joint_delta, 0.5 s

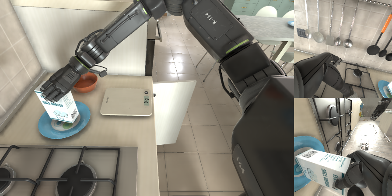R joints -44 135 12 93 44 20 4, 628 -319 516, 75 -12 -65, 13 99 -3, 44, tips 12 7 106, 18 64 105, 3 64 105, -10 63 102, -23 63 92. L joints 81 52 -70 132 42 -72 127, 514 69 617, 35 -71 -61, -90 -44 0, 81, tips 13 10 103, 18 -89 104, 3 -89 105, -11 -90 102, -24 -88 86. Torso joints 730. Camera 346 75 883, -5 -72 -69, -100 1 6

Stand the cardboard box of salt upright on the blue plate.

R463468534501503487466485t494535493i499477493m501488496r501492498l500500500 L500501500501499500501500
